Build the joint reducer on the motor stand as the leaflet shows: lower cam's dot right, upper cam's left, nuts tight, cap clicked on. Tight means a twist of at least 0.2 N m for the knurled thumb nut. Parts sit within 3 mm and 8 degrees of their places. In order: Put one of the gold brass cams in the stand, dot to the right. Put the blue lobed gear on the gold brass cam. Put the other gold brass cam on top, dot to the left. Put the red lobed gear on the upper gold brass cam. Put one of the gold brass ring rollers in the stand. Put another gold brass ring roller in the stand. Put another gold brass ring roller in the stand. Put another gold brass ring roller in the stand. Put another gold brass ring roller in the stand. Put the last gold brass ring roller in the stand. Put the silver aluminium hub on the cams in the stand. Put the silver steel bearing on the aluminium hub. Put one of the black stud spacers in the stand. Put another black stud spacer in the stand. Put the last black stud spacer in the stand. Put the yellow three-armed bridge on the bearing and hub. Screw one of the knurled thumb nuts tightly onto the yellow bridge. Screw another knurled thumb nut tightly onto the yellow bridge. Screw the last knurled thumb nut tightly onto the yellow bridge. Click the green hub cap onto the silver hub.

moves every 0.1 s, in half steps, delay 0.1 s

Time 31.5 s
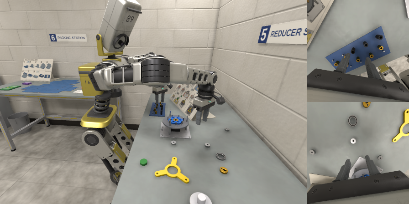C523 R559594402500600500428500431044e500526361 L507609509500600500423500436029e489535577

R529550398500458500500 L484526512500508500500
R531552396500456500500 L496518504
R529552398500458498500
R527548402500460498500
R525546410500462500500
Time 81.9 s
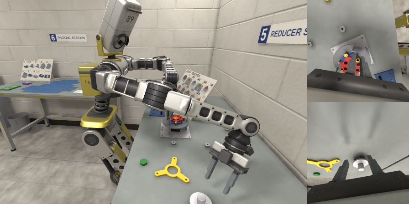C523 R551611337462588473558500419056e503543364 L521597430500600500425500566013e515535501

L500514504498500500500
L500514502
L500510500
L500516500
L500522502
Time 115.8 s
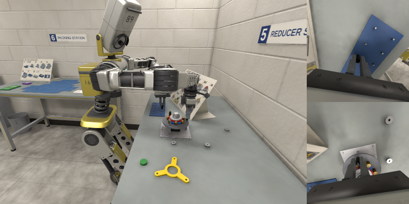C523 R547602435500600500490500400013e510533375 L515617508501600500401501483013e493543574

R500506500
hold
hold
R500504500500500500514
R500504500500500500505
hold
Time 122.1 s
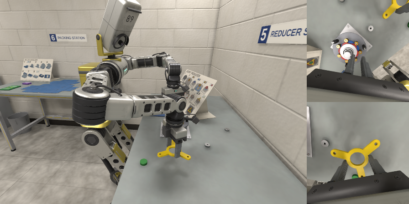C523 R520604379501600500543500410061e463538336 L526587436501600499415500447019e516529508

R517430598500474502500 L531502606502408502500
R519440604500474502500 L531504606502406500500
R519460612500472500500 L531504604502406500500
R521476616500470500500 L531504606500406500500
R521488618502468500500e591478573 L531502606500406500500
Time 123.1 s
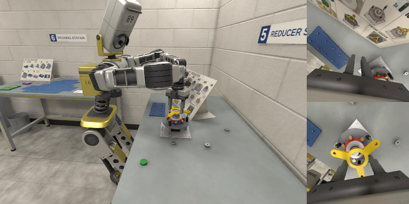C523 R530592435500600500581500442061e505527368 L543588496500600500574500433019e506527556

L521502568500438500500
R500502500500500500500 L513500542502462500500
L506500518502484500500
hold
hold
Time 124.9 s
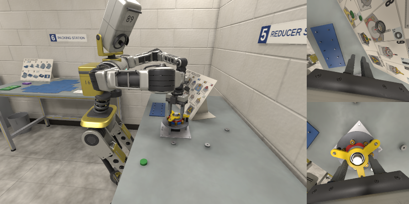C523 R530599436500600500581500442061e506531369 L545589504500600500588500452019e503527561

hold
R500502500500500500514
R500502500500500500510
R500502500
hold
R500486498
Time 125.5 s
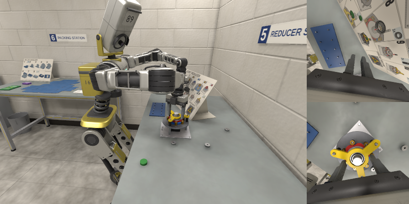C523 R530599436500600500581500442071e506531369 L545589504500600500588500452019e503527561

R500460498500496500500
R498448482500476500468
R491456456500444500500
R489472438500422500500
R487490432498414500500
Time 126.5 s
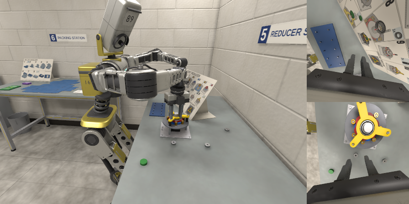C523 R526592409500600500583500555039e486531348 L545589504500600500588500452019e503527561

R494552468498456500500
R496558484498478500500
R500556494
R500554498
R500554500
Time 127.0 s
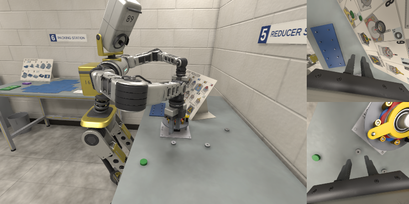C523 R525605404500600500570500572039e484537346 L545589504500600500588500452019e503527561

R500550502
R500544502
R500532500
hold
R500502500
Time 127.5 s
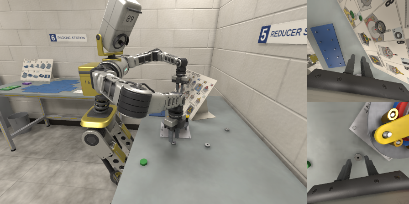C523 R525616404500600500570500572039e486541347 L545589504500600500588500452019e503527561

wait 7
R500498500
hold
hold
hold
R502512502
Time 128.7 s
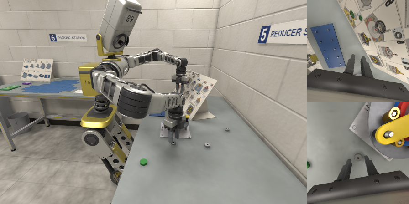C523 R525616404500600500570500572039e486541347 L545589504500600500588500452019e503527561

R502524502
R500528500e508502506
R500524498e506500504
R500512500e502504502
hold
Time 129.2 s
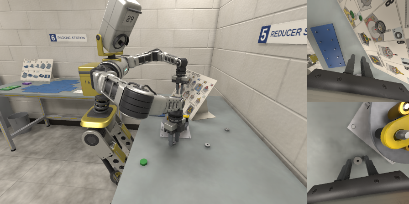C523 R525622404500600500570500571039e487542348 L545589504500600500588500452019e503527561

R500500500
R500502500500500500475
hold
hold
hold
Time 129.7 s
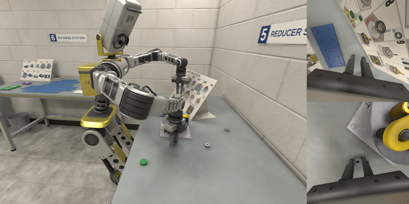C523 R525622404500600500570500571024e487542348 L545589504500600500588500452019e503527561

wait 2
R502472502500496500500
R504442506500492500500
R510412514500482500500
R516394522500468502500
R524392536500450502500
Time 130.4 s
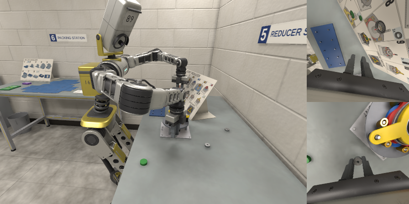C523 R527604407500600500559500581024e487536348 L545589504500600500588500452019e503527561

R533408546500434500500e538458536
R541442554500422500500e549468547
R543472559500414500500
R545488561500410500500
R545494563500408500500
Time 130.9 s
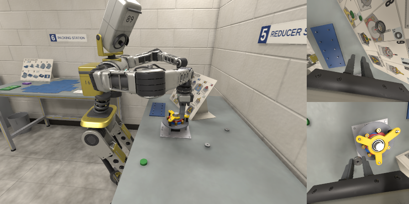C523 R539590423499600500480500598024e500530361 L545589504500600500588500452019e503527561

R545498563500408500500
R543500559500412498500
R531512542502436498500
R518526524502462498500
R508522510500484500500
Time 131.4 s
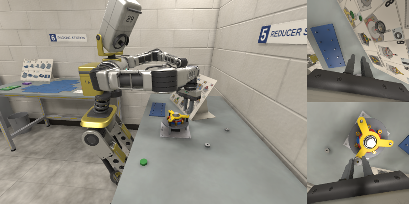C523 R547592435500600500430500571024e509533374 L545589504500600500588500452019e503527561

R502506502500496500500
R500500500
hold
hold
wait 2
R498506500500494500500e500496500
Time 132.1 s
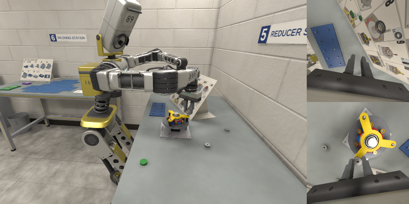C523 R547593435500600500429500570024e509533374 L545589504500600500588500452019e503527561

R496512500500490500500
R498514500
R500512500500506500500
R500506500500548500500
R498502500498594500500
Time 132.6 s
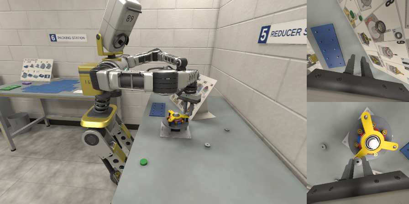C523 R547596435500600500437500577024e509533374 L545589504500600500588500452019e503526561

R498502500500614500500
R498502500500618500500e500492502
R498502500500620500500
R498502500500620500500
R498502500500618500500
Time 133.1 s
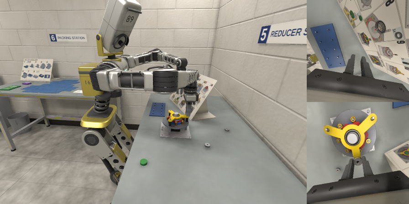C523 R547596435500600500540500591024e509532374 L545589504500600500588500452019e503527561

R498502500500618500500
R500502500500618500500e500490502
R500502500500618500500
R500502500500618500500
R500500500500618500500
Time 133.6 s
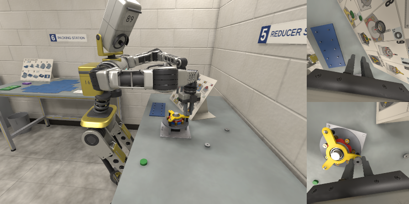C523 R547596435500600500600500505024e509531374 L545589504500600500588500452019e503527561

R500500500500618500500
R500500500500620500500
R500500500500620500500e500486504
R500500500500618500500
R500500500500618500500
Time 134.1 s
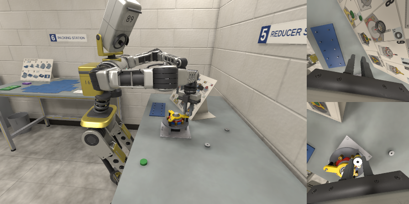C523 R547596435500600500548500412024e509529375 L545589504500600500588500452019e503527561

R500500500500618500500
R500500498500618500500
R500500498500618500500
R500500498500618500500
R500500498500620500500e500486504
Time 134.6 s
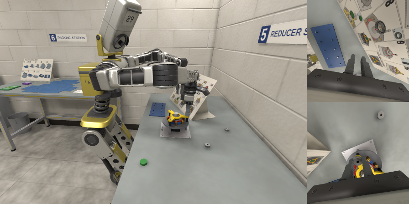C523 R547596435500600500443500418024e509528375 L545589504500600500588500452019e503527561

R500500498498620500500
R500500498498618500500
R500500498500618500500
R500500498500610500500
R498500498500570500500
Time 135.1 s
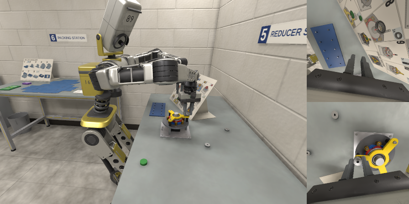C523 R547596435500600500401500513024e509525376 L545589504500600500588500452019e503527561

hold
hold
hold
R498500498498500500514
R498500498498500500510
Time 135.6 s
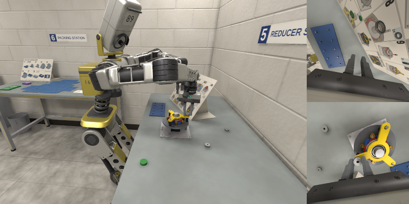C523 R547596435500600500403500524036e509525376 L545589504500600500588500452019e503527561

R498500498500500500500
R500500500
R500500502500472500500
R500500502500424502500
R500500500500392502500e500502500
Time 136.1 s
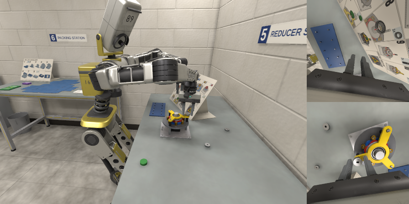C523 R547596435499600500401499488034e509525376 L545589504500600500588500452019e503527561

R500500500500384500500
R500500500500382500500
R500500500500380500500
R502500500500380500500
R502500500500382500500
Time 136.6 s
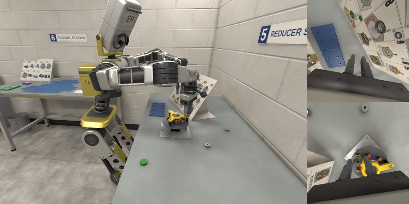C523 R547596435500600500468500405034e509528375 L545589504500600500588500452019e503527561

R500500500500382500500
R500500500502380500500
R500500500502380500500e500500500
R500500500500382500500
R500498502500382500500
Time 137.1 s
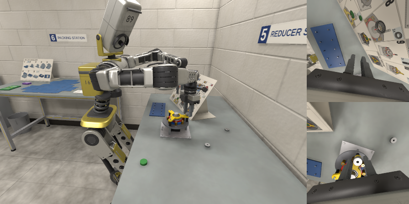C523 R547596435500600500571500429034e509529375 L545589504500600500588500452019e503527561

R500500500500380500500
R500500498500380500500
R500500500500382500500
R500500500500382500500
R500500500500380500500e500500500
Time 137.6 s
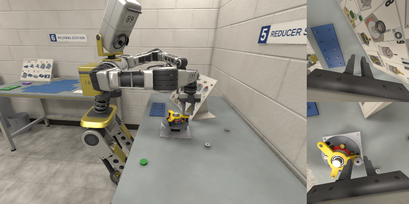C523 R547596435500600500594500533034e509532374 L545589504500600500588500452019e503527561

R500500500500380500500
R500500502500382500500
R500502500500382502500
R500500500500380502500
R500498500500380500500
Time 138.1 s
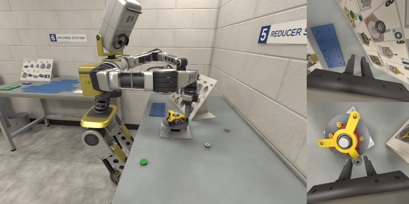C523 R547596435500600500511500599034e509533374 L545589504500600500588500452019e503527561

R500500500500382500500e500498500
R500502500500408500476
R500500500500454500500
hold
hold
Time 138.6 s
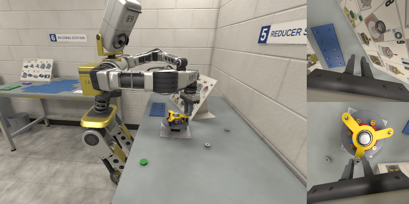C523 R547596435500600500459500591025e509533374 L545589504500600500588500452019e503527561

R500500500500528500500
R500500500500576500500
R500500500500608500500
R500500500500618500500
R500500500500618500500e500490502
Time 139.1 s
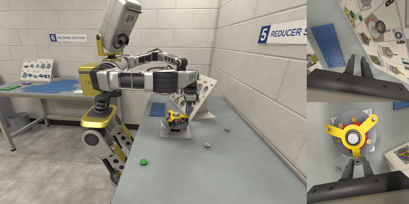C523 R547596435500600500538500592025e509533374 L545589504500600500588500452019e503527561

R500500500500618500500
R500500500500620500500
R500500500500620500500
R500500500498618500500
R500500500498618500500
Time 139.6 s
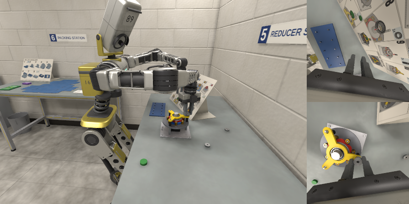C523 R547596435500600500598500518025e509531374 L545589504500600500588500452019e503527561

R500500500500620500500e500490502
R500500500500620500500
R500500500500620500500
R500500500500620500500
R500500500500618500500
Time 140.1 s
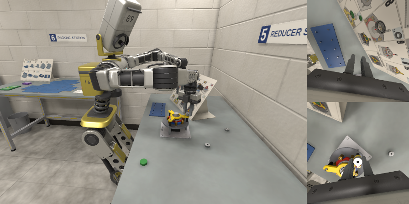C523 R547596435500600500558500419025e509530375 L545589504500600500588500452019e503527561

R500500500500618500500e500488504
R500500500500620500500
R500500500500620500500
R500500500500618500500
R500500500498618500500
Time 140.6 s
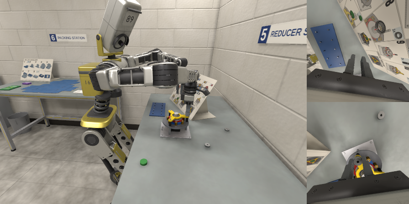C523 R547596435500600500443500418025e509528375 L545589504500600500588500452019e503527561

R500500500500620500500
R500500500500620500500e500488504
R500500500500620500500
R500500500500620500500
R500500500500592500514
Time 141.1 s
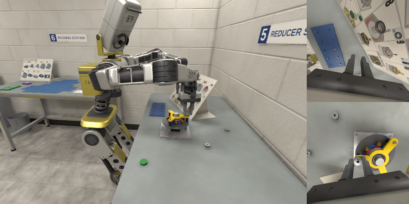C523 R547596435500600500400500505025e509525376 L545589504500600500588500452019e503527561

R500500500500544500509
hold
hold
R500500500500472500500
R500500500500426500500e502500504
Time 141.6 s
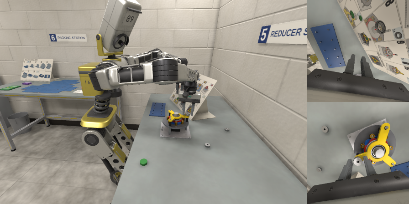C523 R547596435500600500400500509034e509525376 L545589504500600500588500452019e503527561

R500500500500394500500
R500500500500382500500
R500502500500380500500
R500500500500380500500
R500500500500382500500
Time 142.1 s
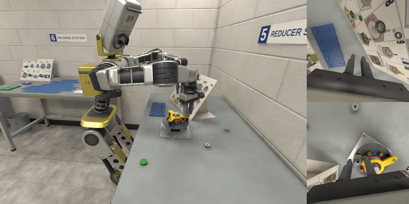C523 R547596435500600500438500421034e509527375 L545589504500600500588500452019e503527561

R500500500500382500500
R500500498500380500500e500500500
R500500500500380500500
R500500500500382500500
R500500500500382500500
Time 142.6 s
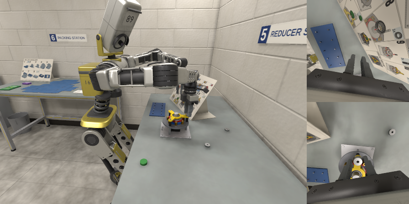C523 R547596435500600500544500410034e509529375 L545589504500600500588500452019e503527561

R500500500500380500500
R500500500500380500500
R500500500500382500500
R500500500500382500500e500500500
R500500500500380500500
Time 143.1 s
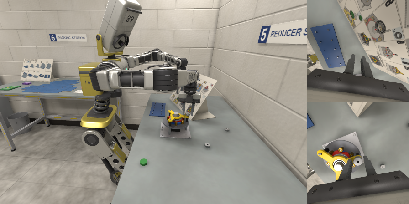C523 R547596435500600500600500500034e509531375 L545589504500600500588500452019e503527561

R500500502500380500500
R500500500500382502500
R500500500500382502500
R500500500500380500500
R500500500500380500500e500500500
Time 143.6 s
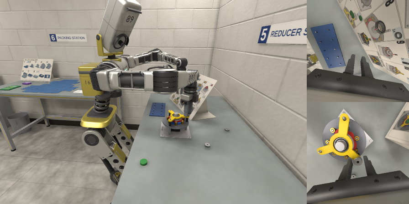C523 R547596435500600500543500590034e509533374 L545589504500600500588500452019e503527561

R500500500500382500500
R500500500500382500500
R500502500500408500476
R500500500500454500500
R500500500
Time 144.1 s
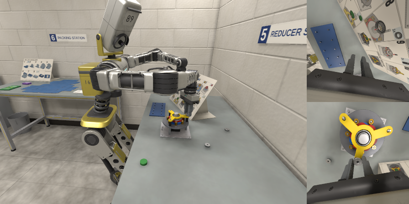C523 R547596435500600500459500591025e509534374 L545589504500600500588500452019e503527561

hold
hold
hold
R500500500500550500500
R500500500500600500500e500492502
R500500500500618500500
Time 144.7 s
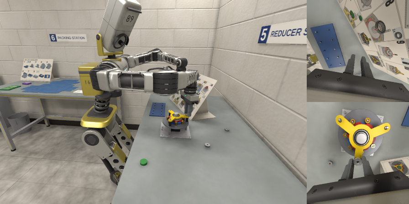C523 R547596435500600500494500600024e509533374 L545589504500600500588500452019e503527561

R500500500500618500500
R500500500500618500500
R500500500500620500500
R500500500500620500500e500490502
R500500500500620500500
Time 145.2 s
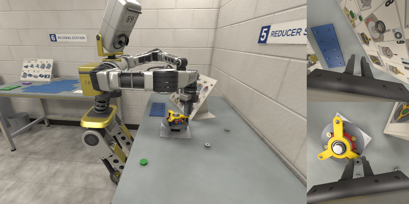C523 R547596435500600500592500539024e509532375 L545588504500600500588500452019e503527561

R500500500500620500500
R500500500500618500500
R500500500500618500500
R500500500500620500500
R500500500500620500500e500490502
